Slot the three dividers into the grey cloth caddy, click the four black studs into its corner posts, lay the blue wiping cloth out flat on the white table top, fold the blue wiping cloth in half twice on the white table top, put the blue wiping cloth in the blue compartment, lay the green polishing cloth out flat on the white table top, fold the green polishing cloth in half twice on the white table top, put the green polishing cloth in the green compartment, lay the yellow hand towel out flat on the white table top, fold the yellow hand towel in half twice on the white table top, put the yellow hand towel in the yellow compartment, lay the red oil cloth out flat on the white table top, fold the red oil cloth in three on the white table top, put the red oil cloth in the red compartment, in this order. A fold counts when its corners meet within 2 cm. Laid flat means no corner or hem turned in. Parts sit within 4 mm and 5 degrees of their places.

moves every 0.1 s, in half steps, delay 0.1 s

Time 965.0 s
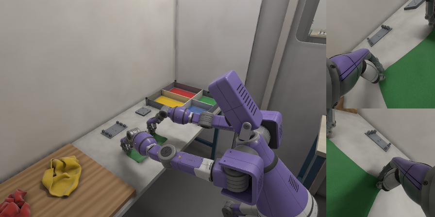C532 R473734547500600500412500547006t515537624i521559625m504557626r488557621e563682506 L438734499500600500570500428009t515465624i521441625m504441625r487441621e503679425

R500460498t500484500i500514501m500514500r500517500 L504460499t500515500i500486500m500486500r500486500
R500468498t500489500m500511500r500511500 L504466499r500489500
R502476500r500507500 L502474498
R500488500
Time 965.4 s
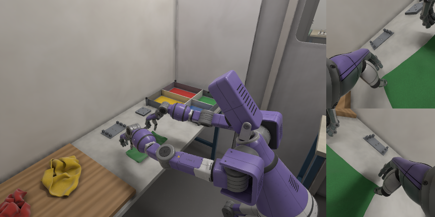C532 R473726547500600500412500547040t515519624i521575625m504573626r488575622e564680508 L438726499500600500570500429042t515482624i521425625m504425626r487425622e501676422

R500496500 L500496500
L500500500
hold
R504500501m500501500 L502500502t500501500i500498500m500498500r500498500
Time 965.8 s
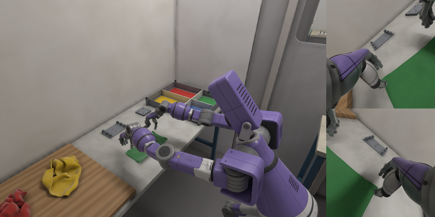C532 R473724546500600500412500547045t515517624i521577625m504576625r488577622e564680508 L438724498500600500570500429045t515483624i521424626m504424626r487423622e500676422

R519494502500498502500 L512500506500494500500t500505500i500495500m500495500r500495500
R538486504501498504500t500499500i500501500m500502500r500501500 L525498511500486500500t500501500i500498500m500498500r500499500e491496486
R561478507503496505500e580554566 L541498518500480500500t500506500i500494500m500494500r500495500
R579474505504492507500t500498500i500502500m500502500r500502500 L552498523500474500500t500502500i500498500m500498500r500498500
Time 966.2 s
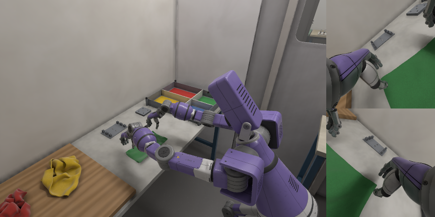C532 R477723547499600501412498547046t515517624i521577625m504578625r488577622e570686514 L441724500500600500574500432051t515486624i521420626m504420626r487419622e500675420

R588474501502490510500 L559500524500470502500t500507500i500493500m500493500r500493500
R583474496502492510500t500497500i500502500m500502500r500503500 L557500524500472502500t500502500i500498500m500499500r500498500
R572484484507496513500i500502500 L552508521500474500500t500507500i500494500m500494500r500494500
R566492473509500521500t500498500i500502500m500502500r500502500 L552514521500476498500t500510500i500490500m500490500r500490500
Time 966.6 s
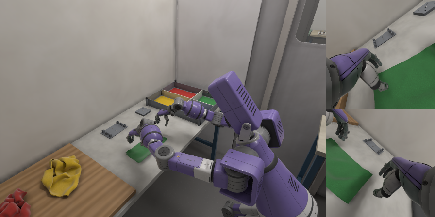C532 R494717547491600504410490541050t515515624i521579625m504580625r487580621e590696526 L452724505498600500586502449061t515491625i521415626m504415626r487414622e499676420

R560502466510500525500t500498500i500503500m500502500r500502500 L548522524500478500500t500515500i500485500m500485500r500487500
R557506463512502526500t500498500r500502500 L544528525500482500500t501517498i500484498m500483499r500486500
R558508456512502526500t500497500i500503500m500502500r500503500 L537532520500484500500
R559506454512502526500m500502500 L526530515500488500500r500492500
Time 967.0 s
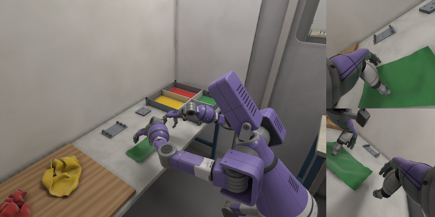C532 R507716541474596513413471540055t515512624i521582625m504582625r487582621e610706529 L463728510499600500593501463091t515506624i521400625m504400626r487401622e503678426

R557504454512502526500t500497500i500503500m500503500r500503500 L514526507i500498500m500498500
R557504454510502525500e584524481 L504524501500498500500e506504507
R557504452512502526500t500497500i500503500m500503500r500503500 L502522500
R553504453512502526500 L500520502
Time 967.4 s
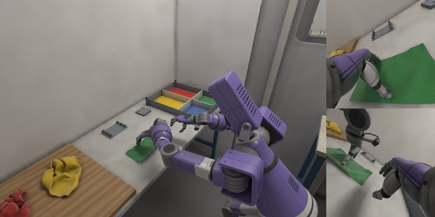C532 R519717531456587522422451538061t515509624i521585625m504585625r487585621e629714526 L467734512499600500595501469096t515512623i521394624m504394625r487393622e506680429

R545506461509502521500t500498500m500502500 L500520502
R533506474507500513500i500501500r500501500 L500514500
R516504488503500505500 L500506500
hold
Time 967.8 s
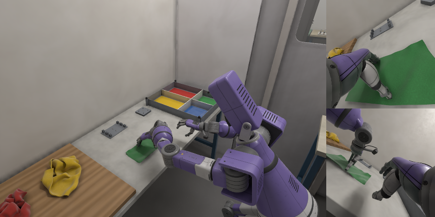C532 R528717523443577529431436534065t515507624i521587626m504587625r487587621e643719519 L467738512498600500595502469096t515512623i521394624m504394625r487393622e507682430

hold
R498502500500500500500
Lt500499500
Lm501500501
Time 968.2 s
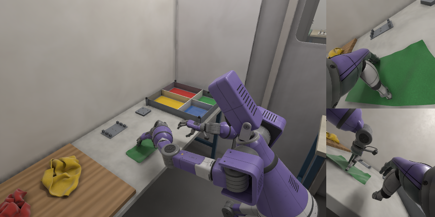C532 R529718523442576529432436534065t515507624i521587626m504587625r487588621e644719518 L467738512498600500595502469096t515513623i521394624m504393625r487393622e507682430

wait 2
R498502502
hold
Lt500498500m500502500
hold
Lt500497500
Lt500497501m500502501
Lt500497501
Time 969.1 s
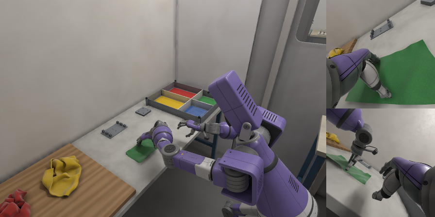C532 R529718523442577529432436534065t515507624i521587626m504587625r487588621e644719518 L467738512498600501595502469096t515510622i521394624m504393625r487393622e507682430

L502504498500504498500
L503504497500510498500
L507506494500518498500t500499500
L511506493500526498500
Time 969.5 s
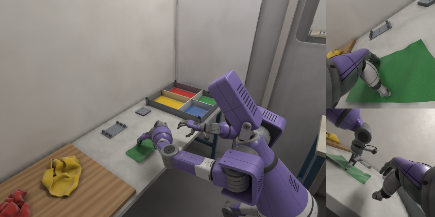C532 R529718523442577529432436534065t515507624i521587626m504587625r487588621e644719518 L467738512498600501593502464096t516508623i521394624m504393625r487393622e506682429

L513506493498530498500
L513506493500530498500
L513506493500530498500m501503500
L513506493500532498500
